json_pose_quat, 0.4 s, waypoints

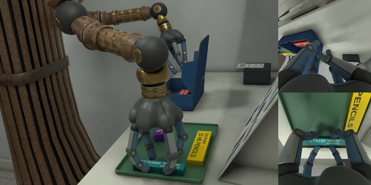R 600 -458 830, -1 0 -100, 71 -70 0, 59, tips 0 -39 179, 38 0 179, 0 40 178, -38 0 179. L 496 261 902, 38 -28 -88, -34 84 -42, 0, tips 0 -27 161, 32 -5 189, -1 -35 190, -24 -3 188. Base. Camera 836 -1153 1254, -35 89 -30, 94 34 -9
{"right": {"position": [0.600, -0.458, 0.830], "rotation": [0.001, -0.923, -0.384, 0.004], "gripper": 0.059, "thumb": [0.000, -0.039, 0.179], "index": [0.038, 0.000, 0.179], "middle": [0.000, 0.040, 0.178], "ring": [-0.038, 0.000, 0.179]}, "left": {"position": [0.496, 0.261, 0.902], "rotation": [0.160, -0.212, 0.946, -0.185], "gripper": 0.000, "thumb": [0.000, -0.027, 0.161], "index": [0.032, -0.005, 0.189], "middle": [-0.001, -0.035, 0.190], "ring": [-0.024, -0.003, 0.188]}, "base": [0.000, 0.000, 0.000]}

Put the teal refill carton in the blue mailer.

{"right": {"position": [0.600, -0.458, 0.823], "rotation": [0.001, -0.923, -0.384, 0.003], "gripper": 0.048, "thumb": [0.000, -0.035, 0.178], "index": [0.033, 0.000, 0.178], "middle": [0.000, 0.034, 0.178], "ring": [-0.033, 0.000, 0.178]}, "left": {"thumb": [0.000, -0.028, 0.160], "middle": [0.000, -0.031, 0.190], "ring": [-0.032, -0.003, 0.189]}}
